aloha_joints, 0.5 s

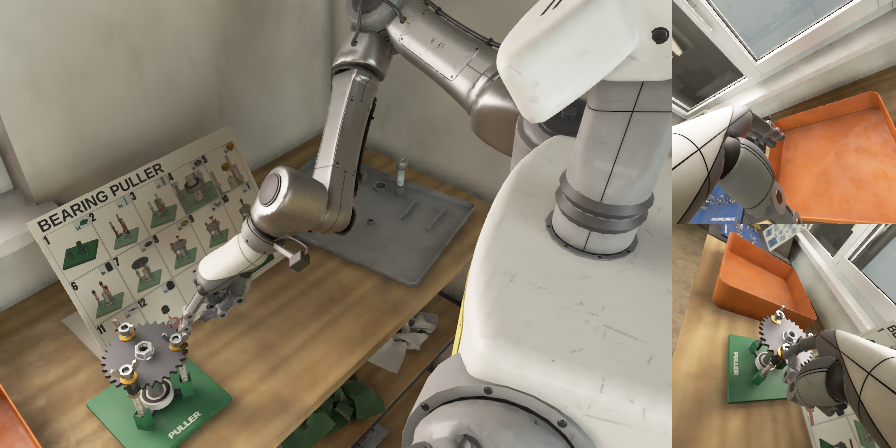R joints 88 58 -119 135 14 -44 95, 499 -86 157, 0 0 -100, 78 63 0, 0, tips 27 86 102, 29 120 130, 5 43 70, -11 41 63. L joints 35 63 -12 127 54 -100 51, 595 374 342, 0 0 -100, -99 -11 0, 104, tips 9 10 133, 25 -112 135, 6 -113 135, -11 -113 131. Torso joints 780. Base. Camera 88 408 854, 33 -70 -63, -91 -42 0
[0.605, 1.094, -0.210, 2.213, 0.936, -1.739, 0.896, 1.00, 0.009, 0.010, 0.133, 0.025, -0.112, 0.135, 0.006, -0.113, 0.135, -0.011, -0.113, 0.131, 1.543, 1.014, -2.082, 2.350, 0.251, -0.772, 1.650, 0.00, 0.027, 0.086, 0.102, 0.029, 0.120, 0.130, 0.005, 0.043, 0.070, -0.011, 0.041, 0.063, 0.780, 0.000, 0.000, 0.000]

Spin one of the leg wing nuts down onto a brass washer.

[0.607, 1.094, -0.211, 2.213, 0.937, -1.741, 0.897, 1.00, 0.009, 0.010, 0.133, 0.025, -0.112, 0.135, 0.006, -0.113, 0.135, -0.011, -0.113, 0.131, 1.571, 0.932, -2.052, 2.260, 0.336, -0.741, 1.637, 0.00, 0.028, 0.086, 0.102, 0.031, 0.118, 0.131, 0.005, 0.043, 0.069, -0.011, 0.041, 0.063, 0.780, 0.000, 0.000, 0.000]
